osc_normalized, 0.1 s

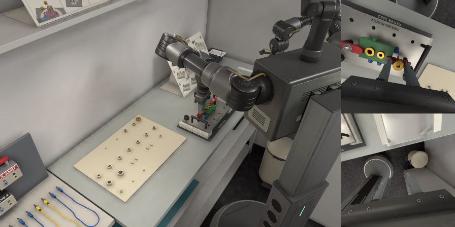R 428 -252 200, 0 0 -100, 50 -87 0, 44. L 444 178 110, 0 0 -100, -58 81 0, 34. Base. Camera -552 832 1043, 70 -33 -63, -43 -90 0

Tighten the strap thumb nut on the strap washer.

[0.000, 0.000, 0.000, 0.000, 0.000, 0.000, 0.20, 0.002, 0.003, 0.025, 0.000, 0.000, 0.015, 0.23, 0.000, 0.000, 0.000]
